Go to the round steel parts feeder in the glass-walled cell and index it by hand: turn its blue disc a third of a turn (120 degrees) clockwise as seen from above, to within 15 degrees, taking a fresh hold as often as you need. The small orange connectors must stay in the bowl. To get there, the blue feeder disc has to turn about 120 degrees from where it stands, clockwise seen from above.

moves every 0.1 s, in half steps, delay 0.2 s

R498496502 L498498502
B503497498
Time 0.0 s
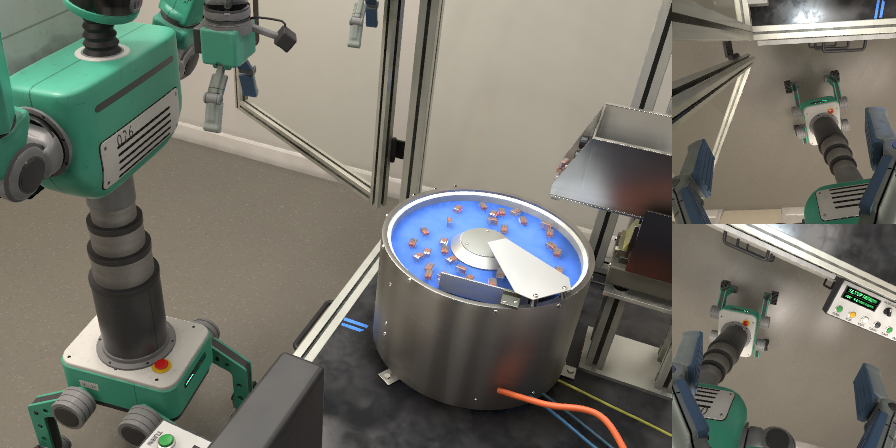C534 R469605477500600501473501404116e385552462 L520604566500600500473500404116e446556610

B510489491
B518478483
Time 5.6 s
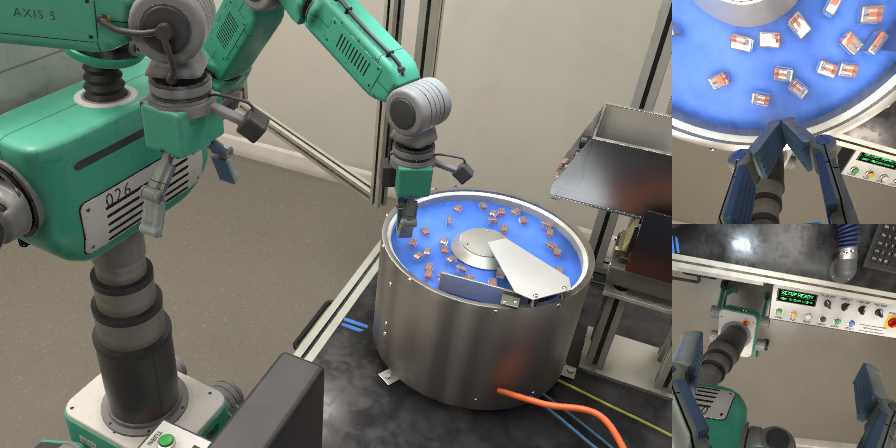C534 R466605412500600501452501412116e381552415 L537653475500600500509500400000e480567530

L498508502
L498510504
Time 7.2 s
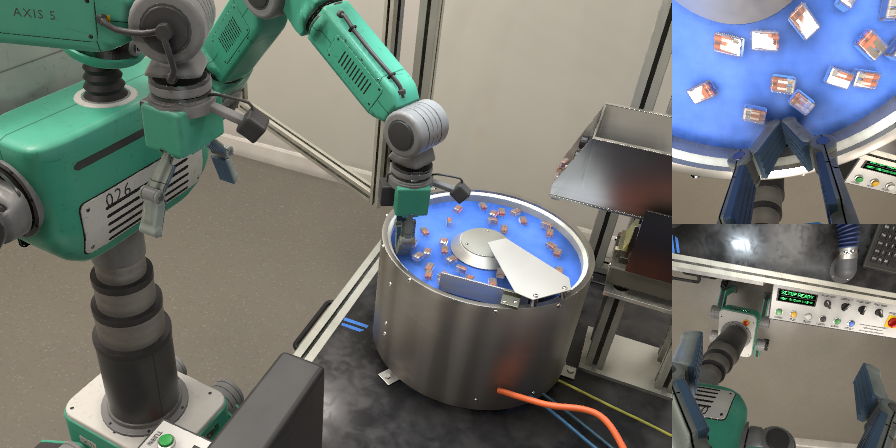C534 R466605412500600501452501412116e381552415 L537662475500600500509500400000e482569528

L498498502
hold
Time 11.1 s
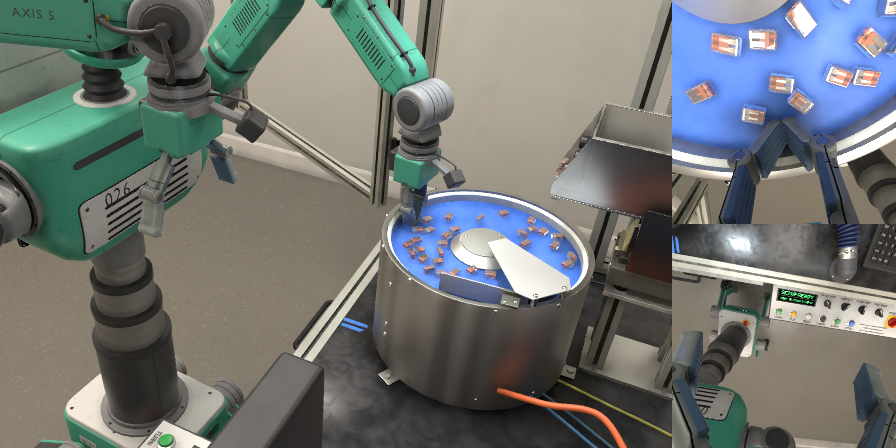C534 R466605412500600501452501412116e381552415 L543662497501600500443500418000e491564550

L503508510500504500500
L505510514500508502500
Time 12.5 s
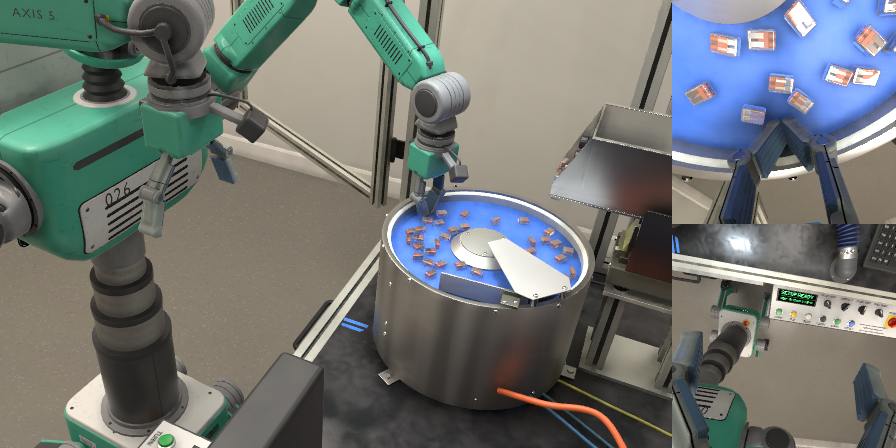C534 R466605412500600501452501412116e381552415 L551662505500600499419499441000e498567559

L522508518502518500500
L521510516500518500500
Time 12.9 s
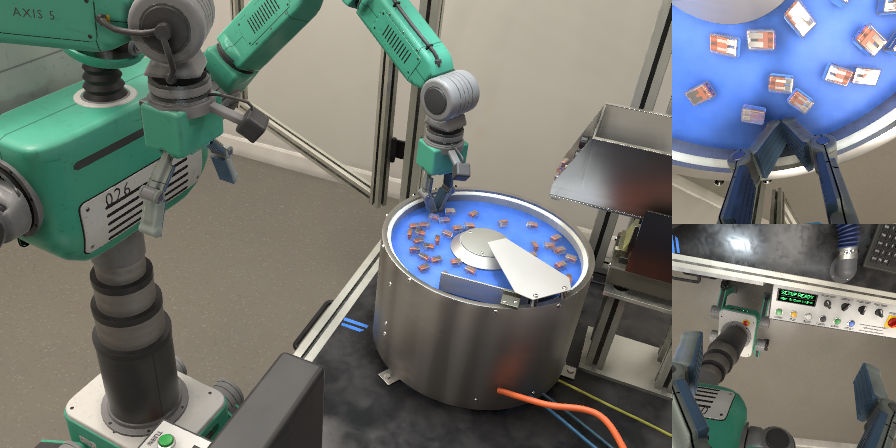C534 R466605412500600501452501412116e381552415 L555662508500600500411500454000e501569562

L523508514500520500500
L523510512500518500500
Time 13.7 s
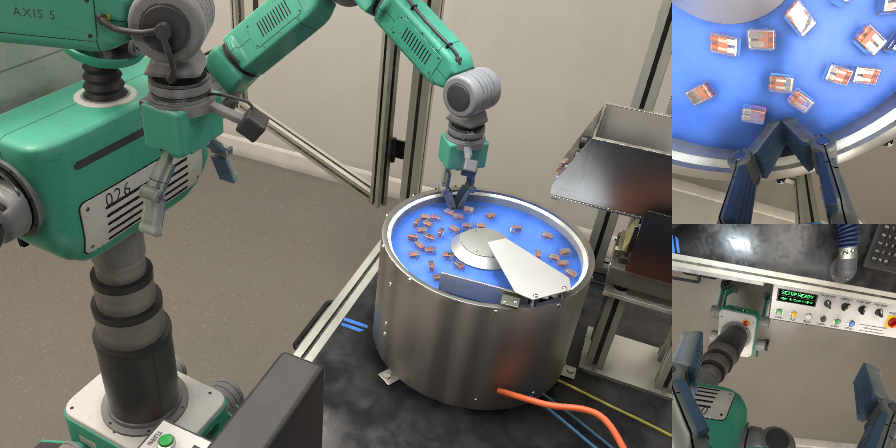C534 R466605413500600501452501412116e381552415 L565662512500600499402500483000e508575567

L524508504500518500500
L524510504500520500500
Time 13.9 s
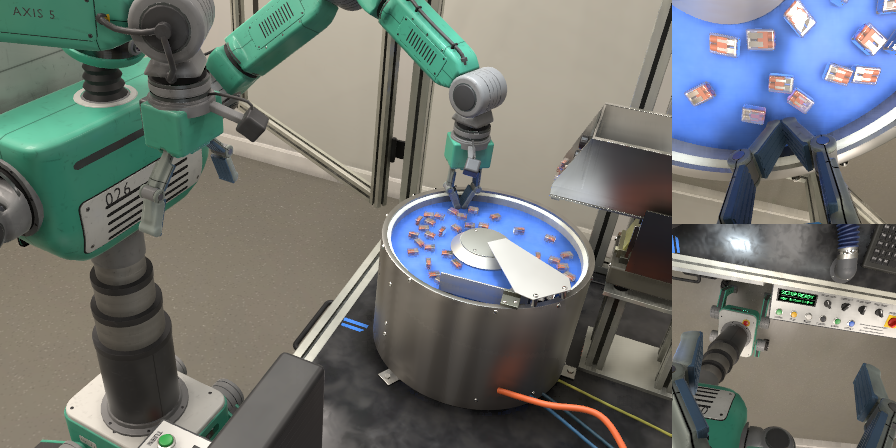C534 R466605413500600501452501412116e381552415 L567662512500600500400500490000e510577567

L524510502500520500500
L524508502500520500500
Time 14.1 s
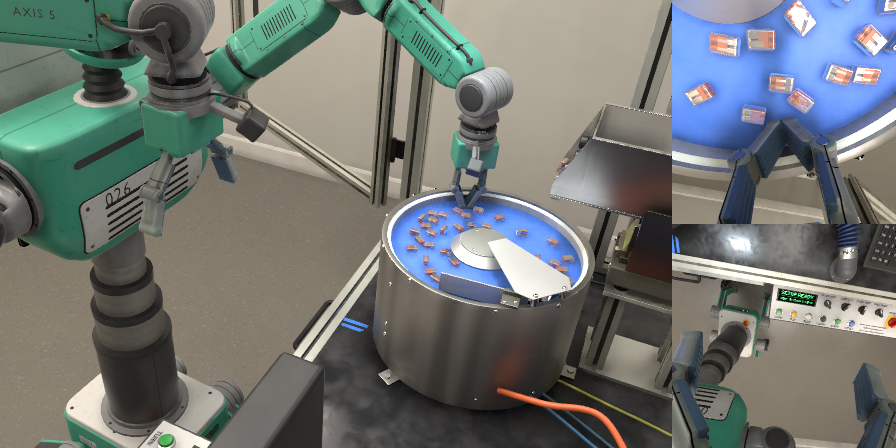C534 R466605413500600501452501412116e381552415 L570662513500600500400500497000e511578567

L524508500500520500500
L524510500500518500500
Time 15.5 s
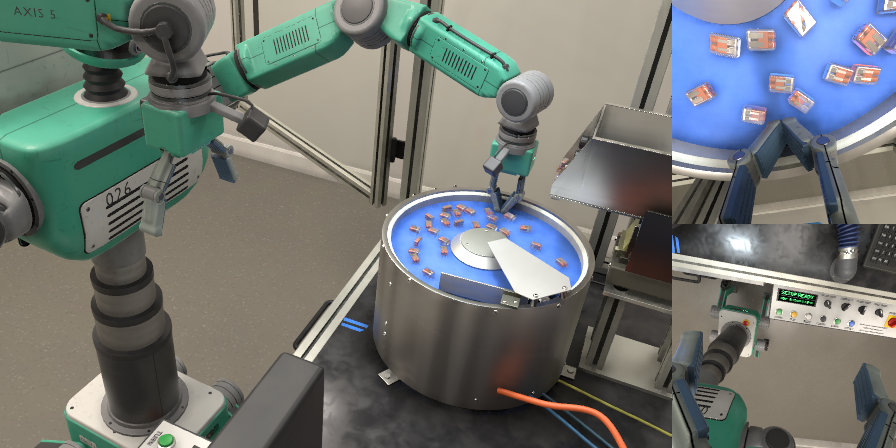C534 R466605413500600501452501412116e381552415 L586662510500600500410500543000e520592561

hold
hold
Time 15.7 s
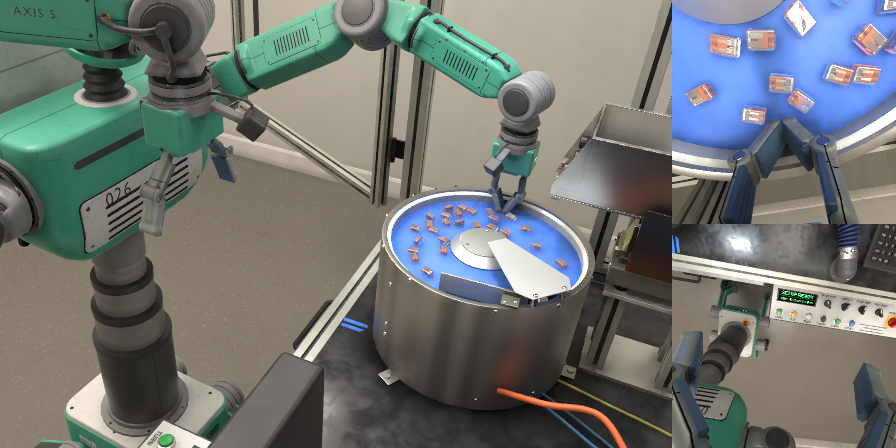C534 R466605413500600501452501412116e381552415 L586662509500600500411500545000e520592561

L498498500
L498496500
L498484500
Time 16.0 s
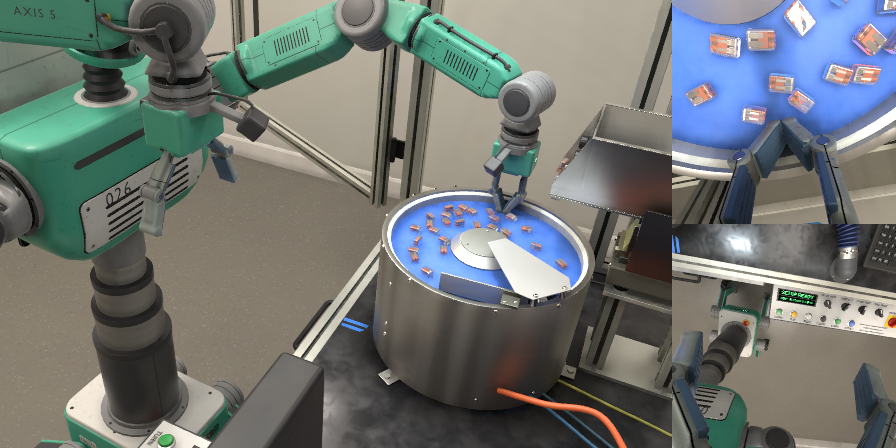C534 R466605413500600501452501412116e381552415 L587662509500600500411500545000e520592561

L498470502
L498456502
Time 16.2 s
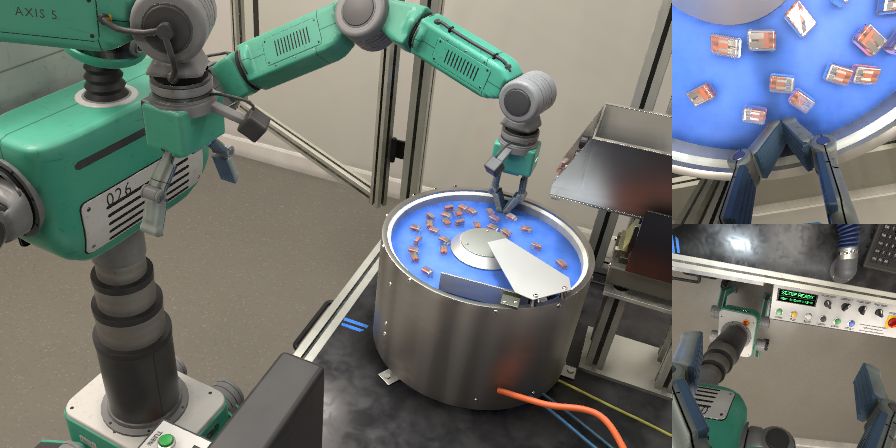C534 R466605413500600501452501412116e381552415 L587662509499600500411500545000e520592561

L496450500
L494450500
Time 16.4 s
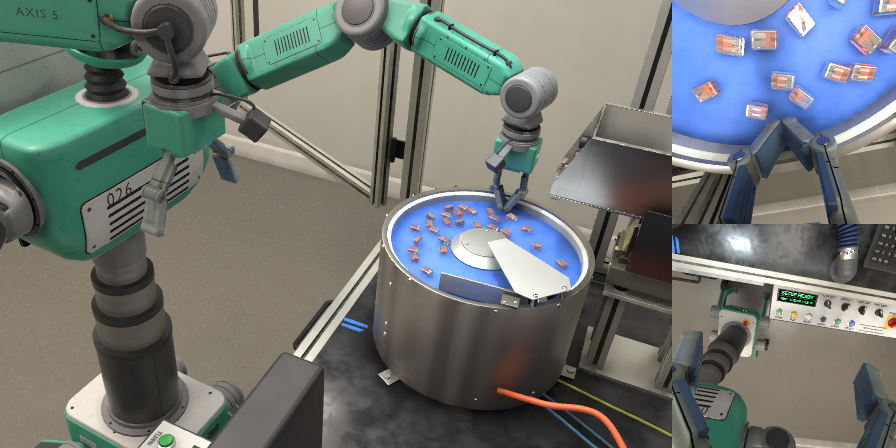C534 R466605413500600501452501412116e381552415 L587659509500600500411500545000e520591561

L492454501
L490456499502496500500
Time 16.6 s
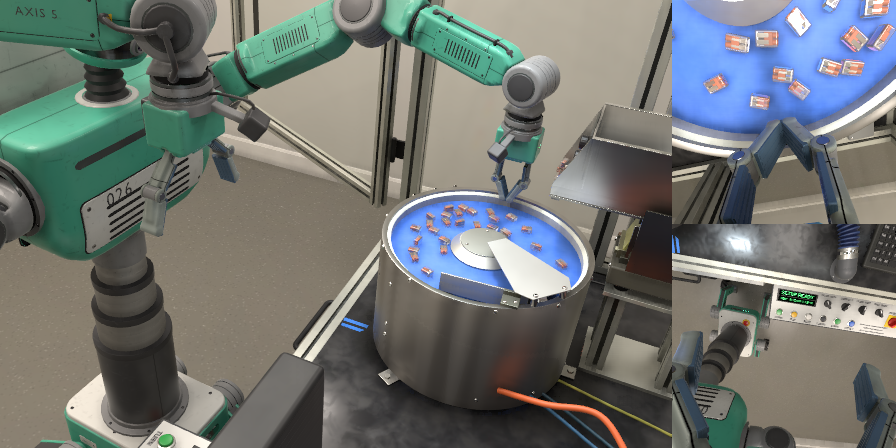C534 R466605413500600501452501412116e381552415 L587654509500600500411500545000e519590560

L484456499502494500500
L476454500500492500500
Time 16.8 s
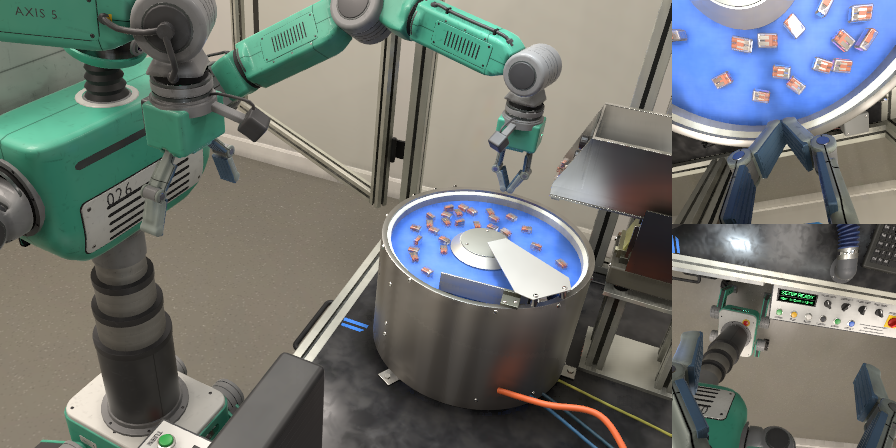C534 R466605413500600501452501412116e381552415 L586649509500600500411500545000e518588560

L470452498500488500500
L462454497500486500500
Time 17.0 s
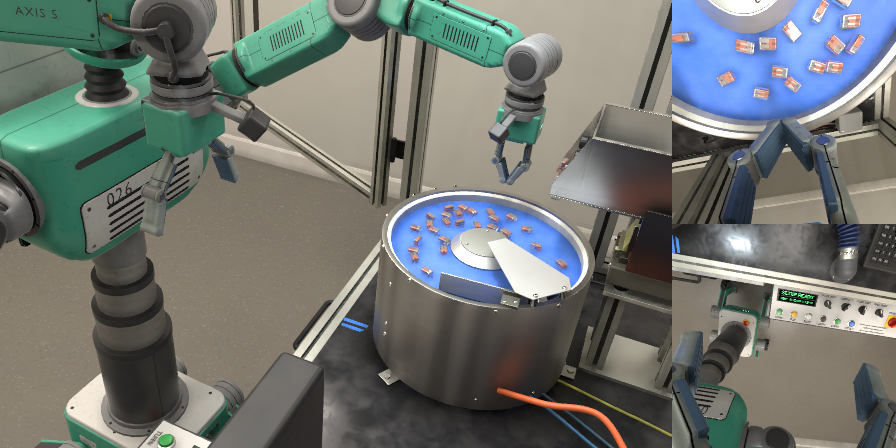C534 R466605413500600501452501412116e381552415 L585645509500600500410499543000e516586560

L455454496500482500515
L450452496500480500500
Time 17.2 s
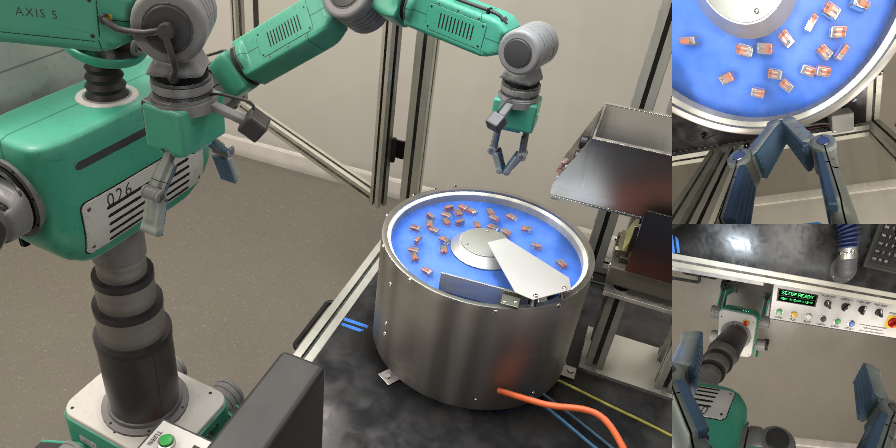C534 R466605413500600501452501412116e381552415 L582640509500600500408500539000e514583561

L441452495500478500537
L435456493500474500500
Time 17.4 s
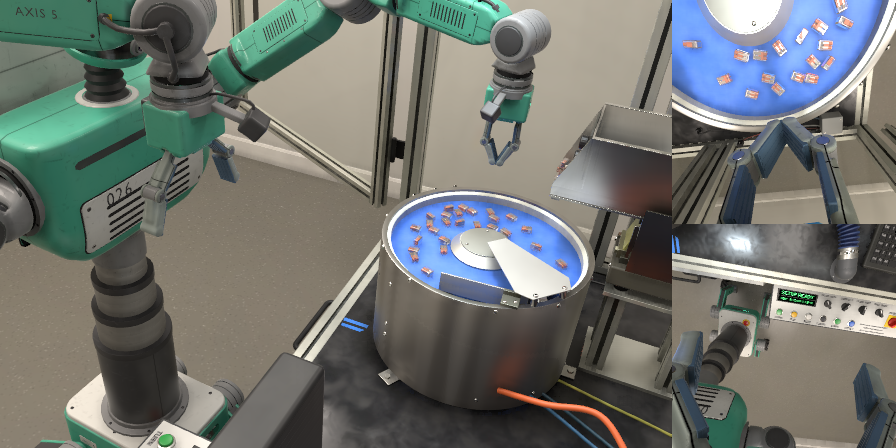C534 R466605413500600501452501412116e381552415 L578635508500600500406500533000e511579562

L429458494500472500540
L427460492500472502523
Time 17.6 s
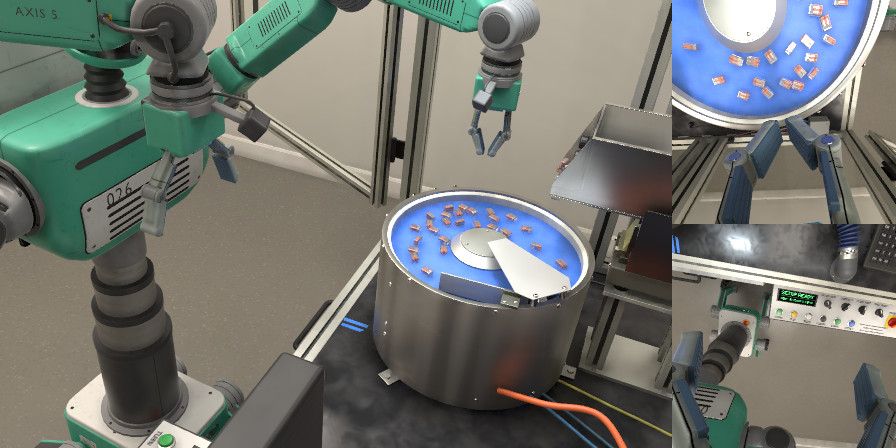C534 R466605413500600501452501412116e381552415 L572630508500600500403500525018e506574564

L425462492500470502533e461466509
L423466492500470500500e457468510
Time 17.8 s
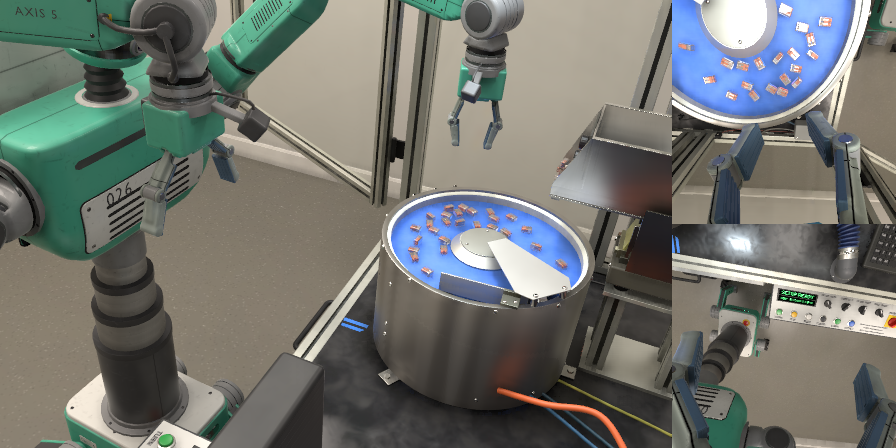C534 R466605413500600501452501412116e381552415 L564626507501600500401501514051e501569565

L423468494500470500533e452468506
L425470494500470502500
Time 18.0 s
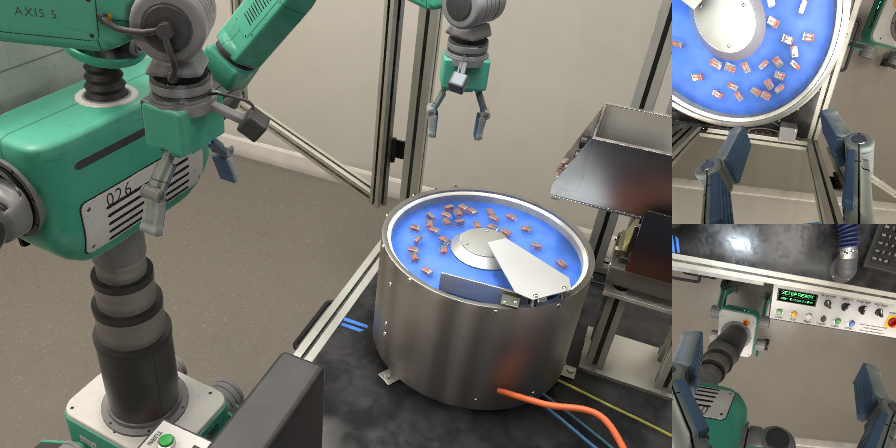C534 R466605413500600501452501412116e381552415 L556622506500600500400500503073e496564567

L429472494500472502519
L435476495500474502500
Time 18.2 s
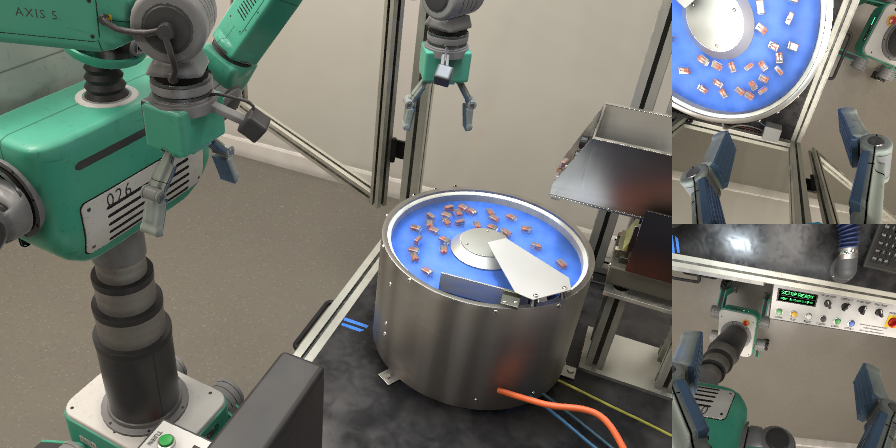C534 R466605413500600501452501412116e381552415 L548619505501600500400501491097e490560568

L440478497500476500500
L448482496500478500500
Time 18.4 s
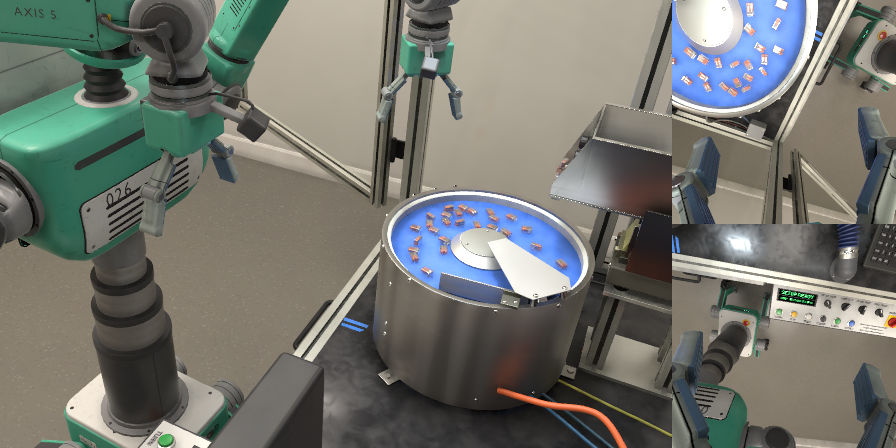C534 R466605413500600501452501412116e381552415 L540616504500600500402500480115e484557569

L454484496500482502500
L462486497500486502500
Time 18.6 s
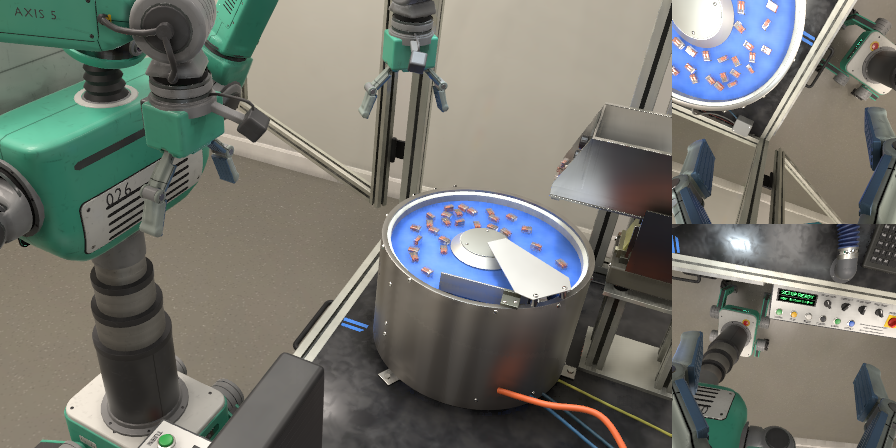C534 R466605413500600501452501412116e381552415 L534614504500600500404501471116e479554569

L470490498500488500500
L482494501
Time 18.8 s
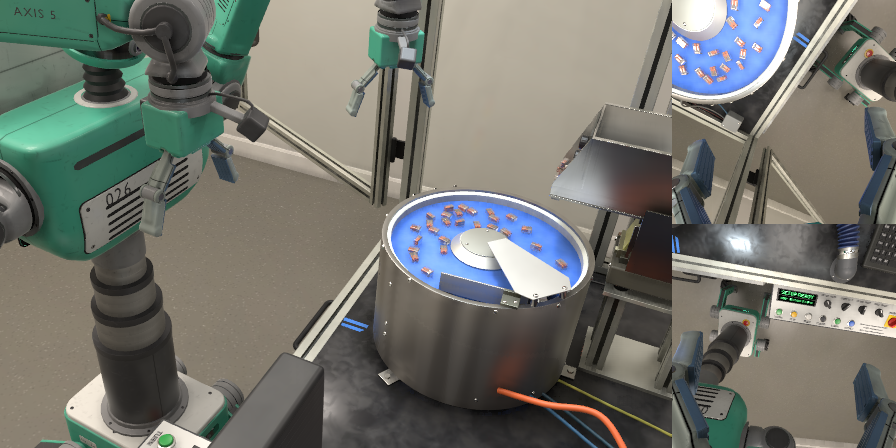C534 R466605413500600501452501412116e381552415 L529613503500600500407500464116e475552569

hold
hold
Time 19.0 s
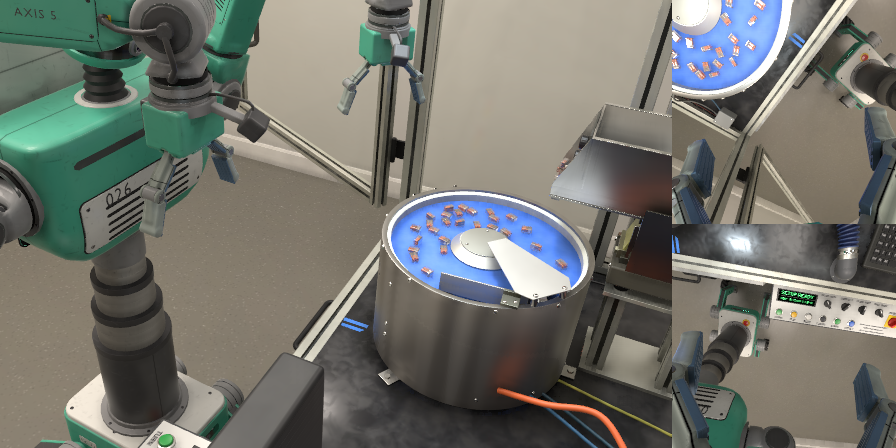C534 R466605413500600501452501412116e381552415 L525612503500600500408501460116e472551569

hold
hold
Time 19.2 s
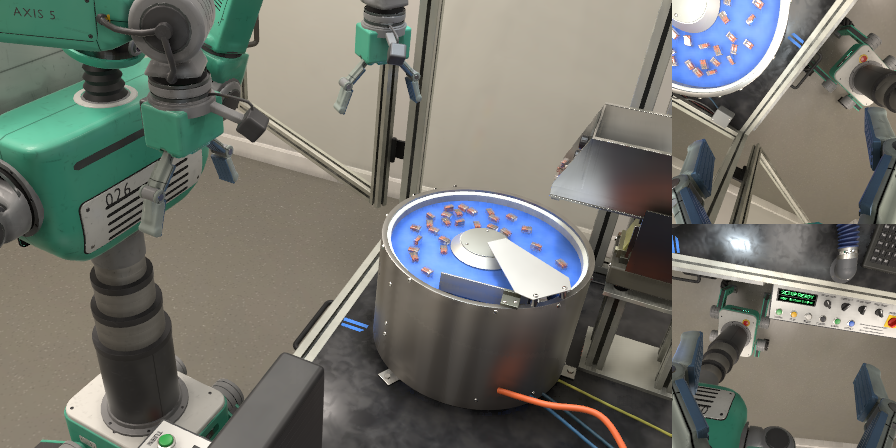C534 R466605413500600501452501412116e381552415 L525612503500600500409501459116e471551569

hold
L496494502
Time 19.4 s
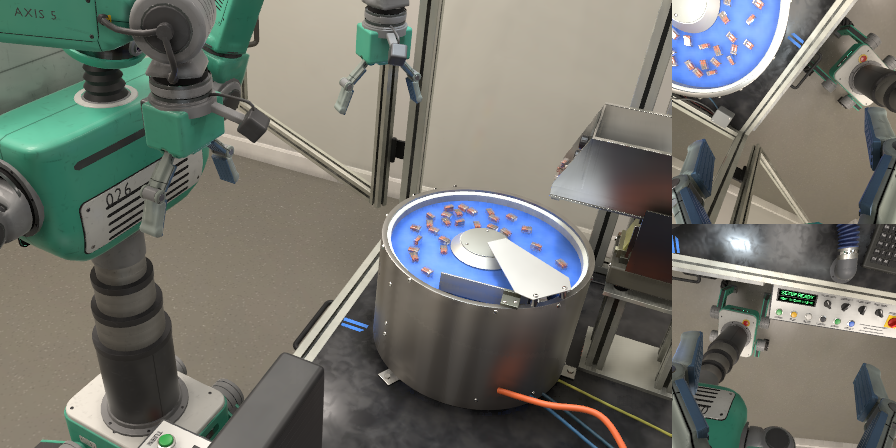C534 R466605413500600501452501412116e381552415 L525612503500600500409500459116e471551569

hold
hold
hold
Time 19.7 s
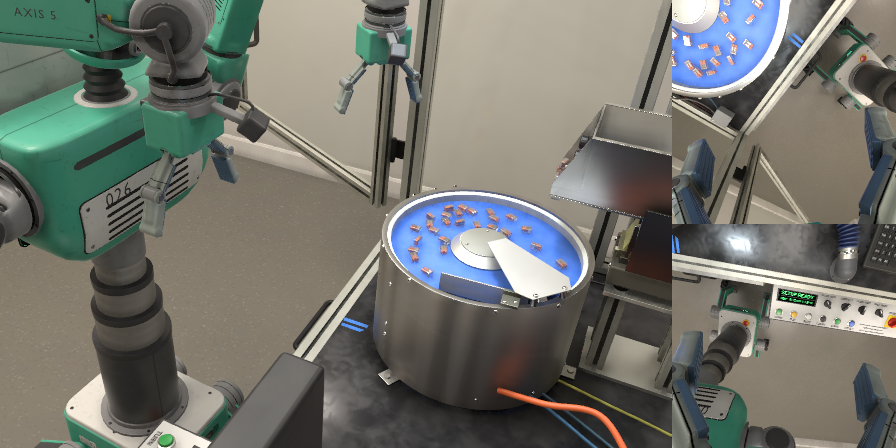C534 R466605413500600501452501412116e381552415 L525611503500600500409500459116e471551569

hold
hold
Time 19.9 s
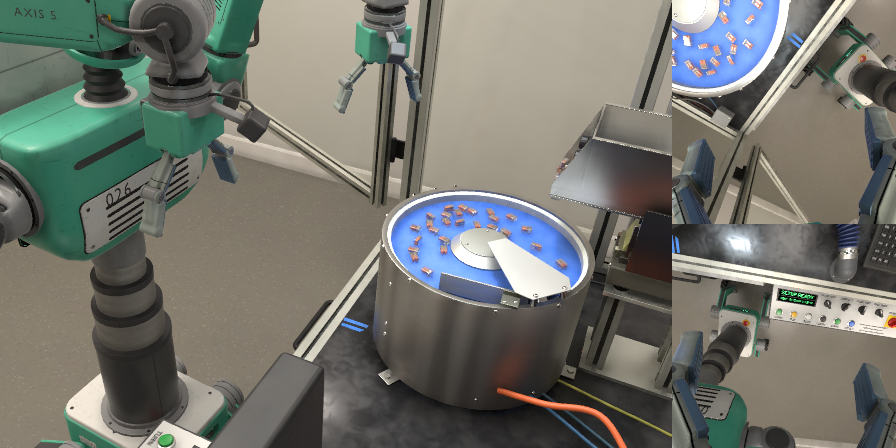C534 R466605413500600501452501412116e381552415 L524611503500600500409500459116e471551569

hold
hold
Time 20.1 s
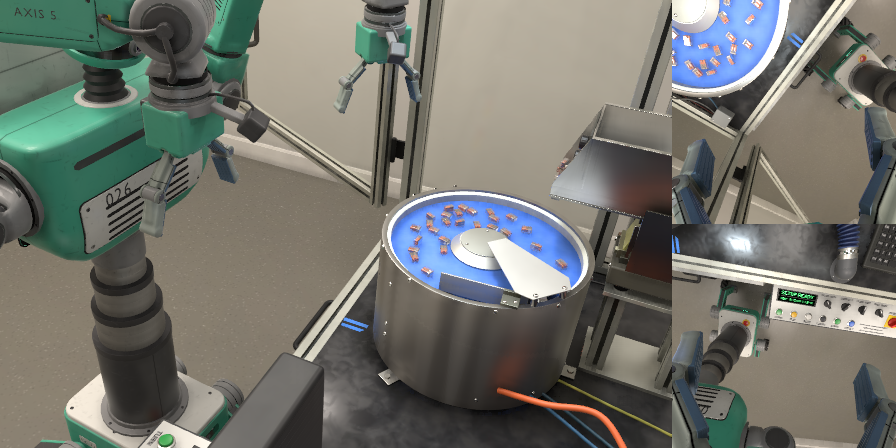C534 R466605413500600501452501412116e381552415 L525611503500600500409500459116e471551569

hold
hold
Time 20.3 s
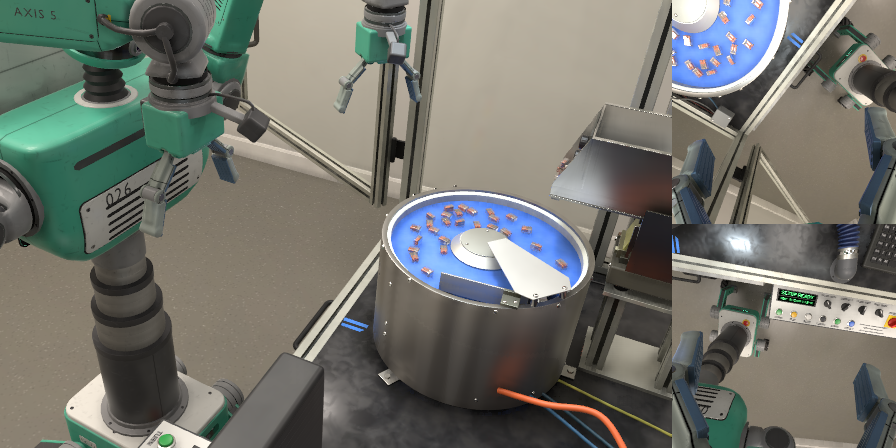C534 R466605413500600501452501412116e381552415 L525611503500600500409500459116e471551569

hold
hold
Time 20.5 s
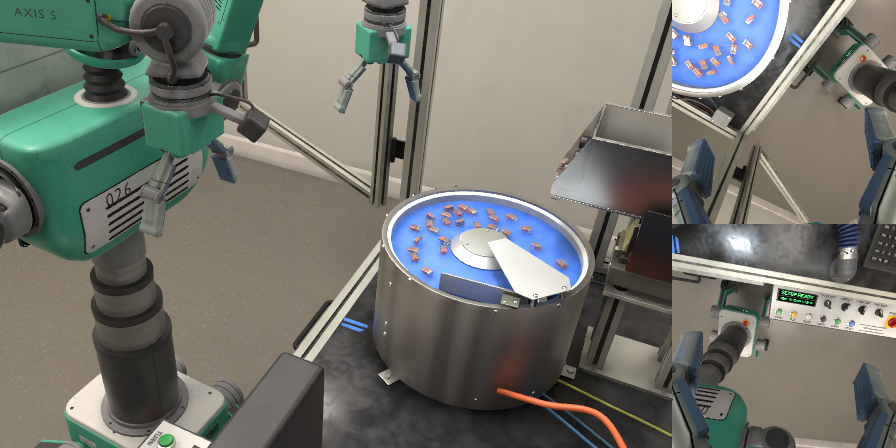C534 R466605413500600501452501412116e381552415 L525611503500600500409500459116e471551569

done
